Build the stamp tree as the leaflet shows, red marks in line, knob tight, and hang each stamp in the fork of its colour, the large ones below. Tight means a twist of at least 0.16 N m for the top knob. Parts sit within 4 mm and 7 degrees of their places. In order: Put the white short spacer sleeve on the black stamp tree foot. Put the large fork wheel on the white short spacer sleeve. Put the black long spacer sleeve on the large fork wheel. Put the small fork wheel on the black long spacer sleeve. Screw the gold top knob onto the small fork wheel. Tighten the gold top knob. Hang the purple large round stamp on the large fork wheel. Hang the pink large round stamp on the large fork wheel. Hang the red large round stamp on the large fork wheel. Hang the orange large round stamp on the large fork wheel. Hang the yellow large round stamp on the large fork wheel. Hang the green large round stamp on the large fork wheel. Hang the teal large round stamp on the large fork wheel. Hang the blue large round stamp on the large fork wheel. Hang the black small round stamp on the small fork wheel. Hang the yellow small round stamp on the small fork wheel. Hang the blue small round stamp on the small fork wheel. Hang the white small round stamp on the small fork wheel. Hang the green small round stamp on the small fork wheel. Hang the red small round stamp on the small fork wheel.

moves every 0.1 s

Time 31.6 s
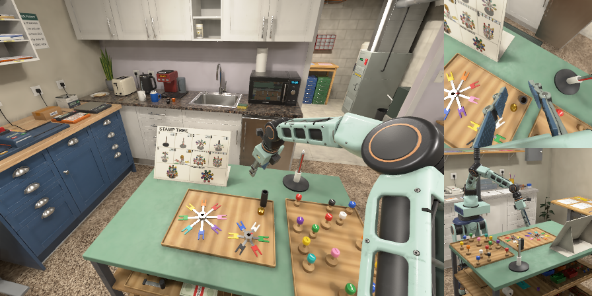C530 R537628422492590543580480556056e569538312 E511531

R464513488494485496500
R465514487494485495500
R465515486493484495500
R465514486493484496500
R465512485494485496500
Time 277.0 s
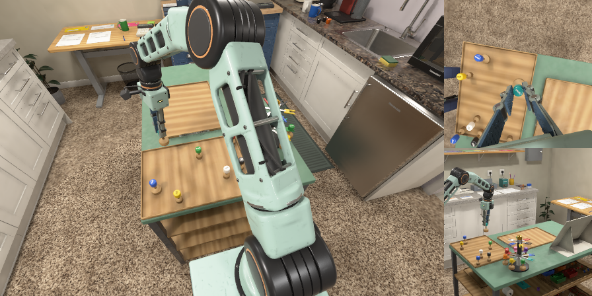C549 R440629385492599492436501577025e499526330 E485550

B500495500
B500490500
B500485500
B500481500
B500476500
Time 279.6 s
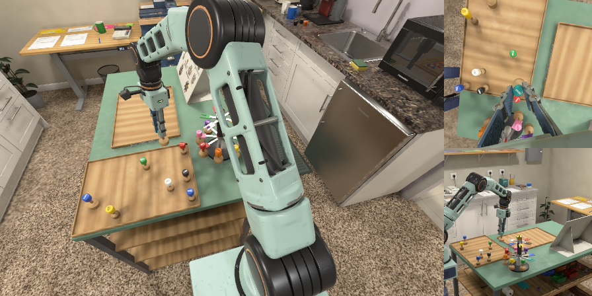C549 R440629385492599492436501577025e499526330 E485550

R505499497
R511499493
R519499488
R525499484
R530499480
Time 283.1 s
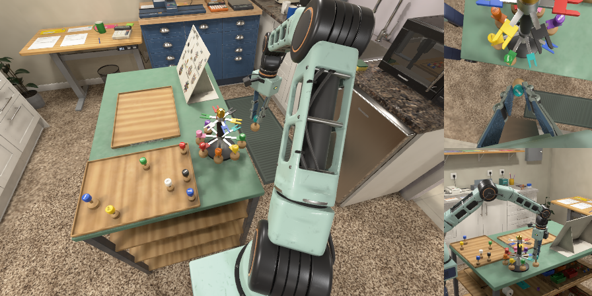C549 R534635412492599492436501577025e540530336 E485550

R482521520
R482518510
R483515504
R485509500
R487503498
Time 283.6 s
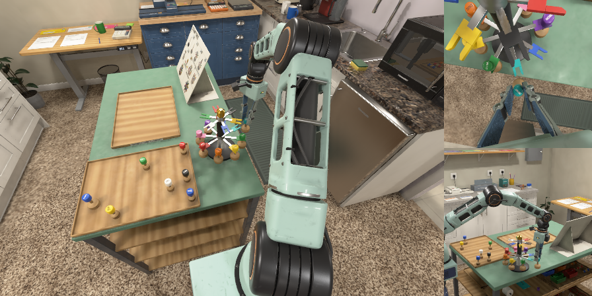C549 R525644417492599493437501577025e536538342 E485550

R490500498
R493500498
R496500499
R497499499
hold
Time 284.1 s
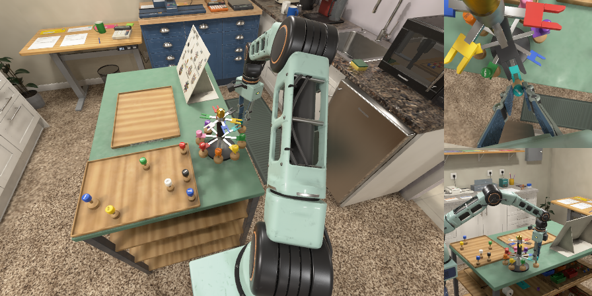C549 R522644417492599493437500577025e534537342 E485550

hold
hold
hold
R498501499
R496502498
R495501497
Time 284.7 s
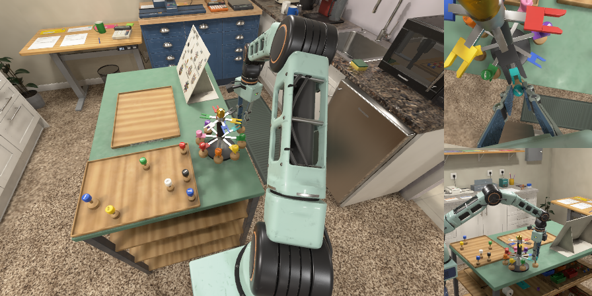C549 R520644416492599493436500577025e534536342 E485550

R495500497
R495500497
R495501497
R496500497
R496500496
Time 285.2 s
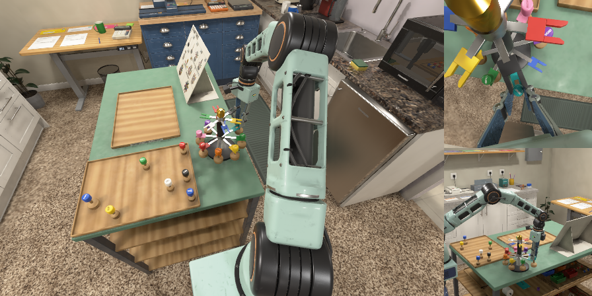C549 R518644414492599493437500577025e533535341 E485550

R495500496
R495500496
R496500497
R497500497
R498502497
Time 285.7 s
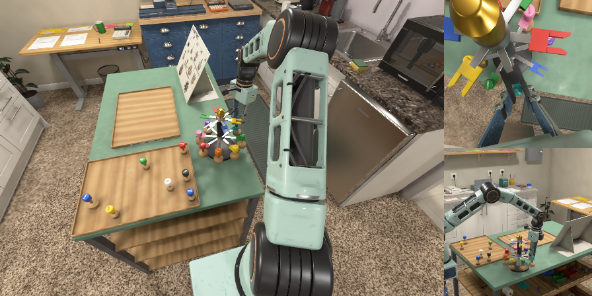C549 R516644413492599493436500577025e532534340 E485550

R498504498
hold
hold
hold
R500500500500500500515
hold
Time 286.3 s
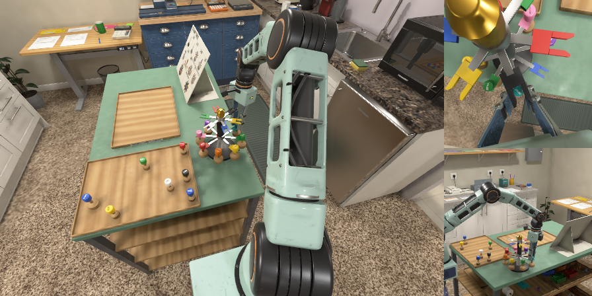C549 R515645412492599493436500577025e532534340 E485550

hold
hold
hold
hold
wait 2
R505495503
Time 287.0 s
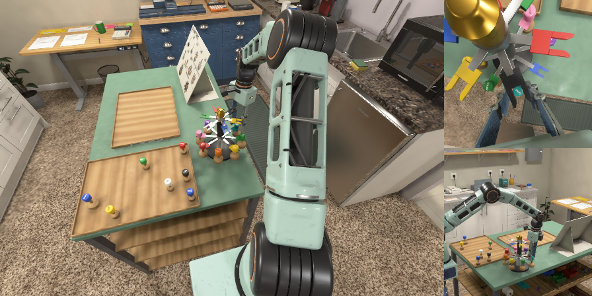C549 R516645412492599493436500577040e532534340 E485550

R511490507
R517484512
R520479515
R517469513
R511460508
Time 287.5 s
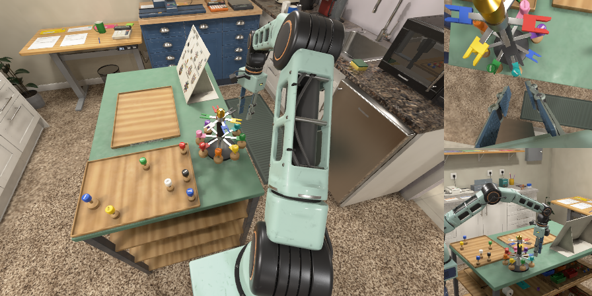C549 R524633418492599493436500577040e535535340 E485550

R503452502
R497451496
R494451495
R491454494
R481463489499498500500
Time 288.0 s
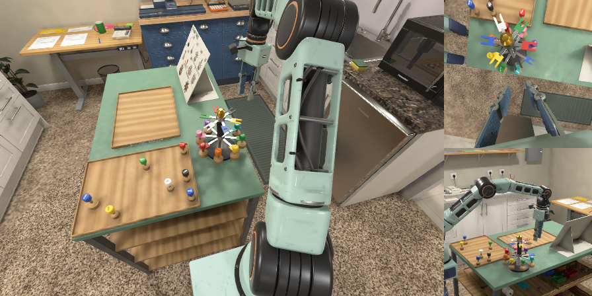C549 R521607416492599493436500577040e533527334 E485550

R470474482499495500500
R463486477500493500500
R460493475500493500500
R460497474499494500500
R459498475499493500500
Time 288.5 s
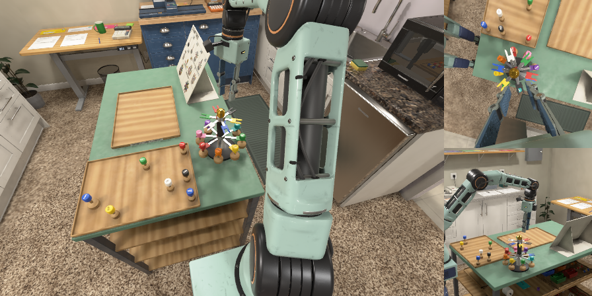C549 R501601404493599492428500569040e527517325 E485550

R457497476500493500500
R456496476500493501500
R455499475500493501500
R455504475500494500500
R455509475499494500500
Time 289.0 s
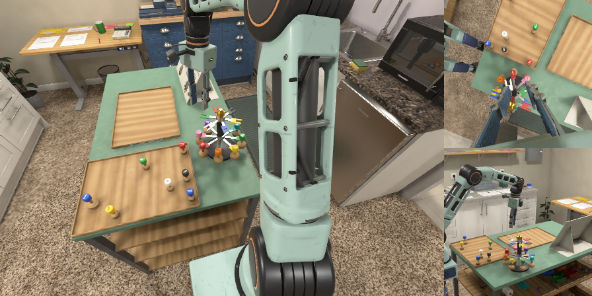C549 R479601391494600492420500560040e519512319 E485550

R458514475499494500500e483498495
R459516474500495501500
R459515473500495501500
R459515472500495500500
R462515475500495500500
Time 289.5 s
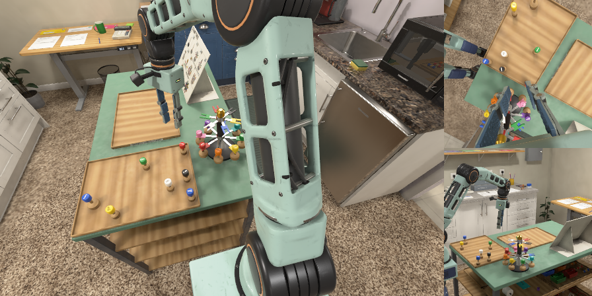C549 R454610376495599491414500551040e510512316 E485550

R476509484
R492503494500499501500
hold
hold
R484504491500498500500
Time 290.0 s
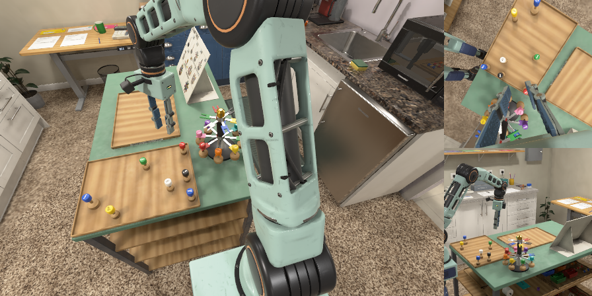C549 R449611373495599491413500549040e508512316 E485550

R468509481500495500500
R460511476500494500500
R460511477500495500500
R462511476500495500500
R463512474500495500500
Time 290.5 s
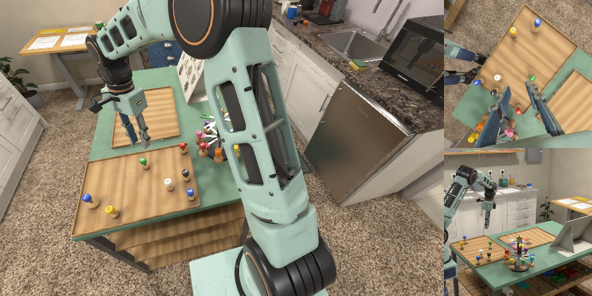C549 R429617360496599490408500540040e498516317 E485550

R461514474500495500500
R459515474500494501500
R458514474500494501500
R459511473500495501500
R460510473500495501500
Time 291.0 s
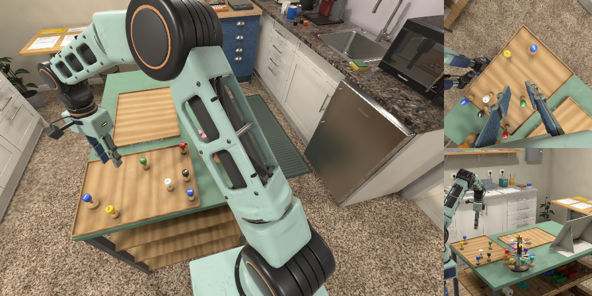C549 R406624345497599490405500530040e484523318 E485550

R460512473500495500500
R461513474500495500500
R461513475500495501500
R465512479500495501500
R470513482500496501500
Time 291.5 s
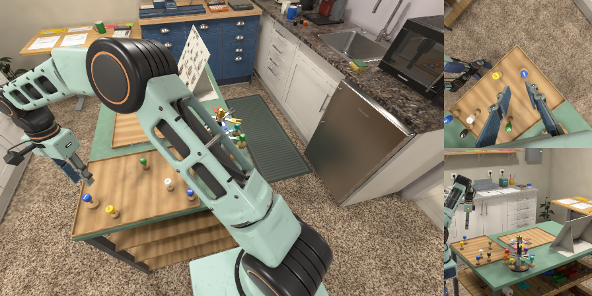C549 R386631332498599489402501521040e469534315 E485550

R477516486501497501500
R484517490501498501500
R492516495
R498515499
R501512500
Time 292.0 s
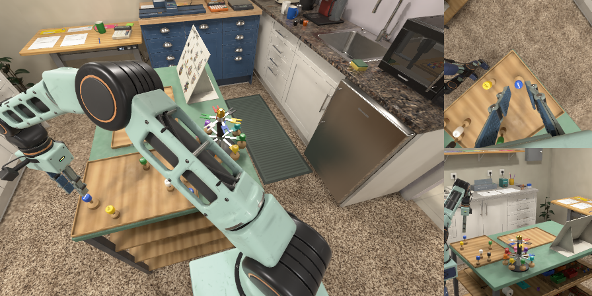C549 R380639328498599490402500519040e462541314 E485550

R501510501
R500507501
R500504501
hold
hold
hold
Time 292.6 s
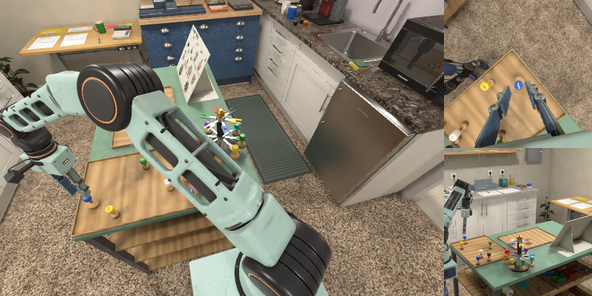C549 R380643329498599490402500519040e462542315 E485550

R500504500
R500508501
R500513501
R499515501499499500500
R499515500
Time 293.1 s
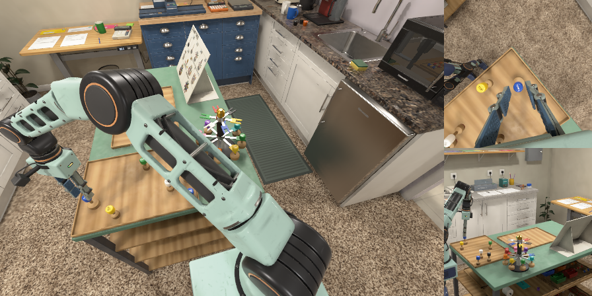C549 R380648329498599489402500518040e460545316 E485550

R499514501500500500500
R499512500
R500509500
R500504500
hold
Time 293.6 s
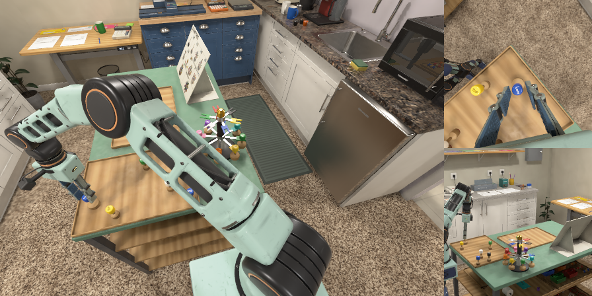C549 R380653329498599489402500518040e459548316 E485550

R500500500500500500481
hold
hold
hold
hold
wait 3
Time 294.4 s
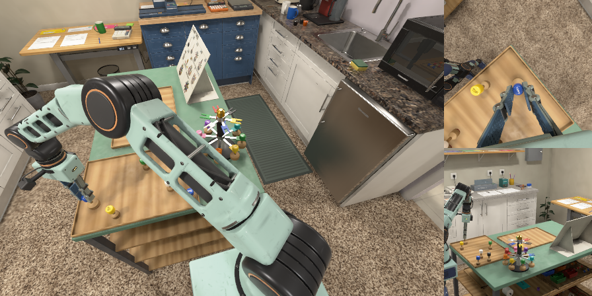C549 R380653329498599489402500518025e459548317 E485550

R500494500
R500486501
R501477502
R502471502
R504464503
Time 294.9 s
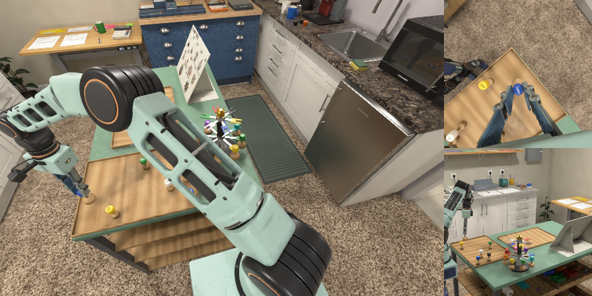C549 R381642330498599489402500518025e461543316 E485550

R506461505
R514468514
R522479523
R526490530
R526496532
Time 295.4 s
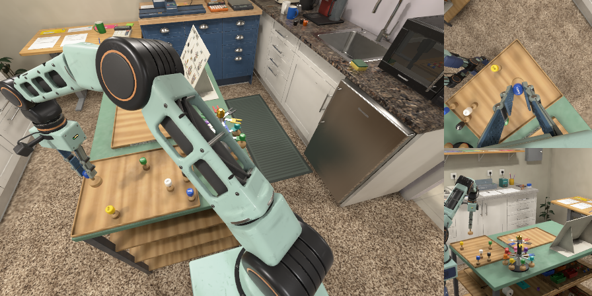C549 R391630341498599489402500518025e470535318 E485550

R527498533
R528498534
R529499533
R528500532
R528501533
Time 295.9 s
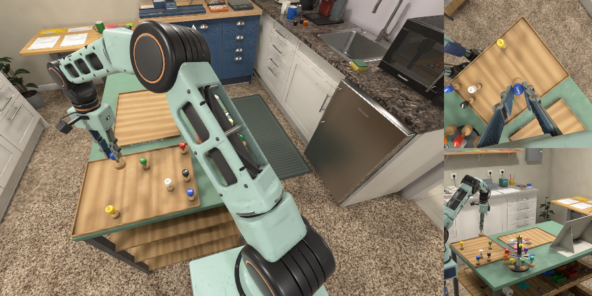C549 R404629357498599489402500518025e480533325 E485550

R528502535
R527502535
R527501535
R528499533
R529498534
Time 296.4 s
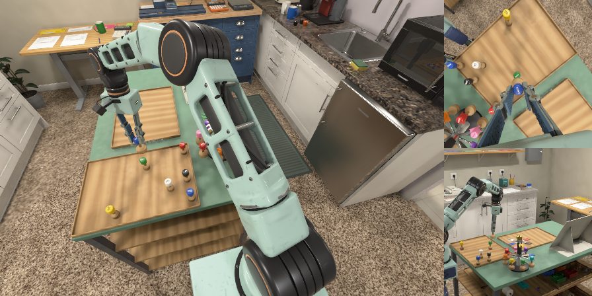C549 R421629377498599489402500518025e488535332 E485550

R527497534
R526498533
R527498533
R528498533
R528497533
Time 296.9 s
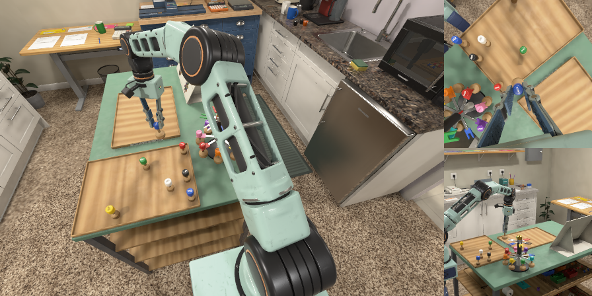C549 R436628396498599489402500518025e494539338 E485550

R529499534
R529499535
R529501535
R530503533
R531505531
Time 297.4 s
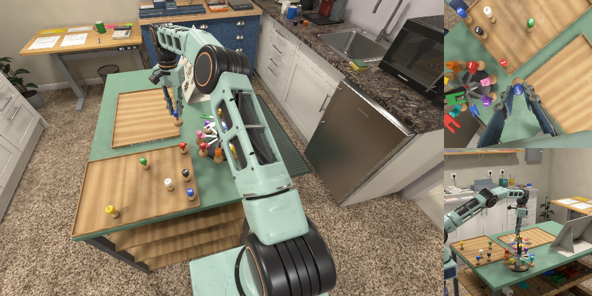C549 R452628414498599489402500518025e498550346 E485550

R532505530
R531505528
R527504523
R524503519
R524503517
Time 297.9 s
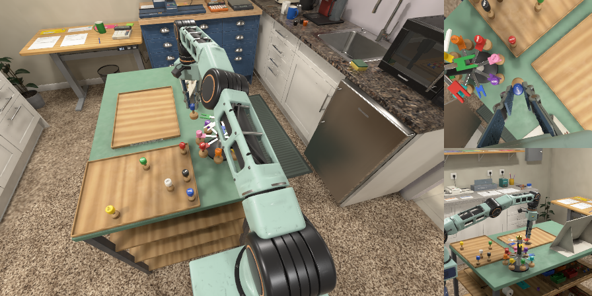C549 R468630427498599489402500518025e500565352 E485550

R530507515
R537512512
R540514511
R538517509
R532519503
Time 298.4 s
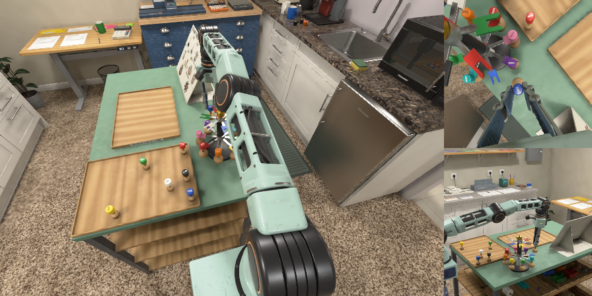C549 R487638433498599489402500518025e508570355 E485550

R527518497
R523514494
R520509494
R516504494
R513501495
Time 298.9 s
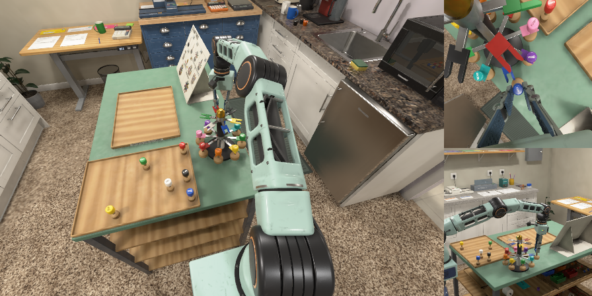C549 R498644430498599489402500518025e520559353 E485550

R510500497
R508500498
R505501499
R502500500
hold
hold
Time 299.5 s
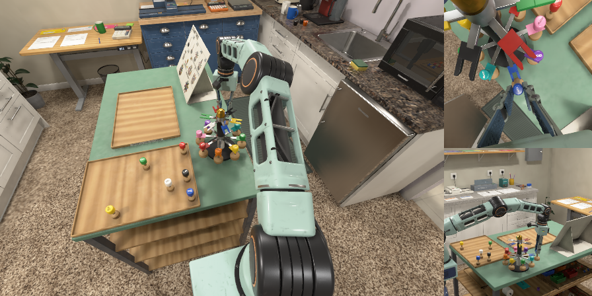C549 R501644429498599489402500518025e523557353 E485550

R500500499
R499500497
R498499495
R497499494
R498499494
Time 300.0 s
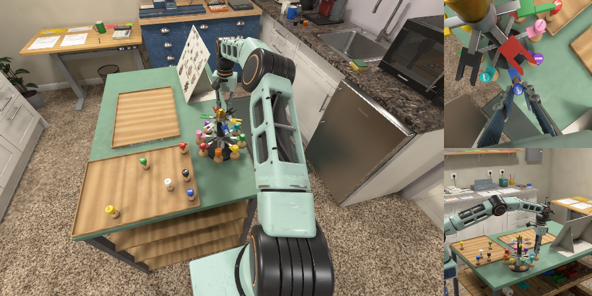C549 R500644428498599489402500518025e524554352 E485550

R499500494
R500499494
R500499495
R499500495
R499501495
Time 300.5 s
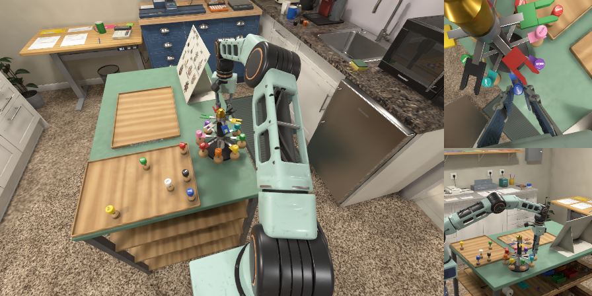C549 R500644424498599489402500518025e525550350 E485550

R499500495
R500500494
R500501495
R500503496
R500503498
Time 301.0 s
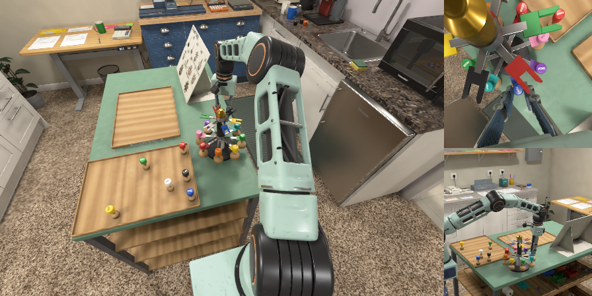C549 R500644422498599489402500518025e526548349 E485550

R500502499
hold
hold
R500500500500500500515
hold
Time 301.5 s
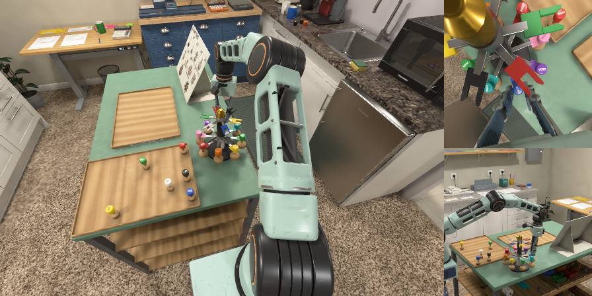C549 R500645422498599489402500518030e526548349 E485550

hold
hold
hold
hold
R501495505
R501490512
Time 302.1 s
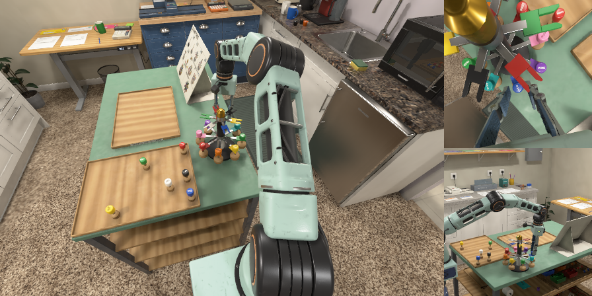C549 R500643423498599489402500518040e525548349 E485550

R500483518
R497478521500501500500
R485474515501503500500
R471474506502505500500
R460474499502506499500
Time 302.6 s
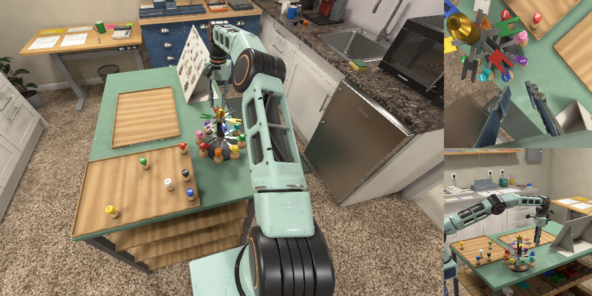C549 R492630430497600491403499523040e518554352 E485550

R457477493502506499500
R458484483502507499500
R462490473502508499500
R464494466501508500500
R466497464501508500500
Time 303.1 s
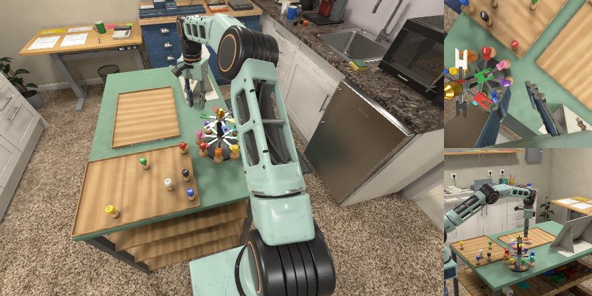C549 R470624417498600495407500537040e510541344 E485550

R468497464501508500500
R471497463501508500500
R476500460501508500500
R483503457500508500500
R494506454500508500500
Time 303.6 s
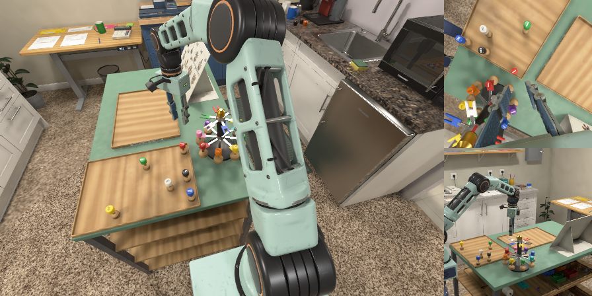C549 R457624395498600497414500551040e507526332 E485550

R504509453500508499500
R509510453500508499500
R508511452500507500500
R507511452500507500500
R507510453500507499500
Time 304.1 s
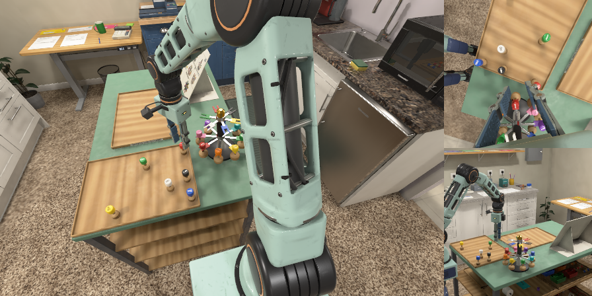C549 R461630369499600500422499563040e510512316 E485550

R506511457500506499500
R505514463500506499500
R504517475
R502519487499502500500
R501518496
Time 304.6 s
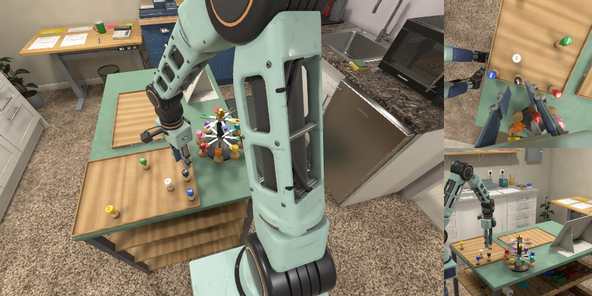C549 R463638355500600500427500568040e509508309 E485550

R500516500
R499511501
R499508501
R500505501
R500503500
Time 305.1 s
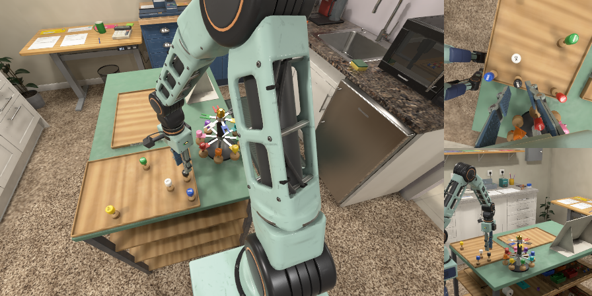C549 R463644355500600499427500569040e507511313 E485550

hold
hold
hold
R500504500
R500508500
R499512500500499499500
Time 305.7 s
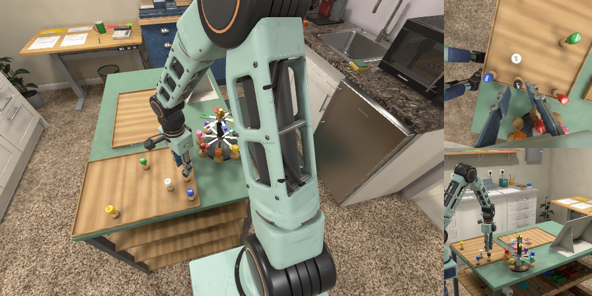C549 R463646355500600500427500568040e506511314 E485550

R499514500
R500516500
R501516500
R500512500
R499507499
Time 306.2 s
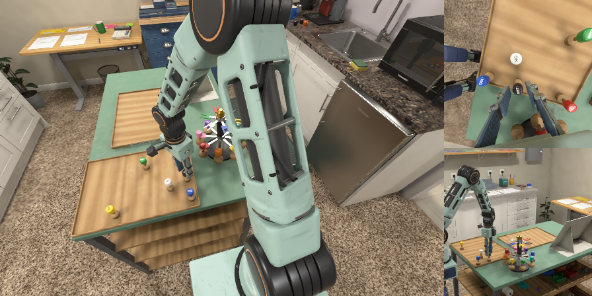C549 R463654355500600499427501568040e503515319 E485550

R500503499
hold
hold
R500500500500500500481
hold
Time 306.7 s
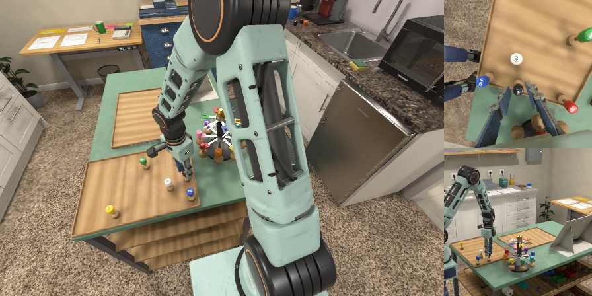C549 R463654355500600500427501568039e503515319 E485550

hold
hold
hold
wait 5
R500494501
R500486501
